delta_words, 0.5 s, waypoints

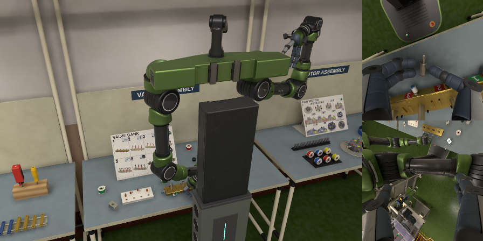R 526 446 1444, -42 85 -32, 63 53 57, 126, tips 0 -75 146, 12 74 147, -12 74 147. L 73 1285 1373, 0 100 0, -99 0 14, 22, tips 0 20 129, 12 -19 130, -12 -19 130. Base. Camera 2111, 0 48 88, 100 0 0

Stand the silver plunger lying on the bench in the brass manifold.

R right 0 L down 6 open 1t500501500i500501499m500500499 B500500500
